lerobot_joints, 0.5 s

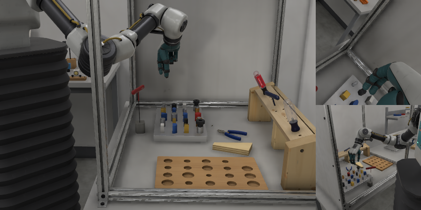R joints 8 49 112 77 -84 -40, 419 -325 997, 1 -1 -100, 49 87 0, 39, tips 15 20 124, 24 74 126, 6 74 125, -10 40 66, -21 39 59. Torso joints 439. Base. Camera -455 -1327 1315, 61 73 -32, 77 -64 -1
{"j1.pos": 8.3, "j2.pos": 48.8, "j3.pos": 111.8, "j4.pos": 77.2, "j5.pos": -83.5, "j6.pos": -40.4, "grip.pos": 40, "thumb_x.pos": 14.8, "thumb_y.pos": 20.1, "thumb_z.pos": 124.1, "index_x.pos": 23.7, "index_y.pos": 73.7, "index_z.pos": 125.5, "middle_x.pos": 6.0, "middle_y.pos": 73.7, "middle_z.pos": 125.4, "ring_x.pos": -9.7, "ring_y.pos": 40.3, "ring_z.pos": 65.8, "little_x.pos": -20.8, "little_y.pos": 38.6, "little_z.pos": 59.2, "t1.pos": 438.8, "forward.pos": 0.0, "left.pos": 0.0, "turn_left.pos": 0.0}

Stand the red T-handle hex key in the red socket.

{"j1.pos": 5.7, "j2.pos": 54.2, "j3.pos": 113.6, "j4.pos": 89.6, "j5.pos": -88.3, "j6.pos": -57.1, "grip.pos": 40, "thumb_x.pos": 14.3, "thumb_y.pos": 19.4, "thumb_z.pos": 124.3, "index_x.pos": 24.4, "index_y.pos": 74.0, "index_z.pos": 125.8, "middle_x.pos": 5.2, "middle_y.pos": 73.4, "middle_z.pos": 125.4, "ring_x.pos": -9.7, "ring_y.pos": 40.1, "ring_z.pos": 66.0, "little_x.pos": -20.6, "little_y.pos": 38.6, "little_z.pos": 59.3, "t1.pos": 438.8, "forward.pos": -0.1, "left.pos": 0.0, "turn_left.pos": 0.0}
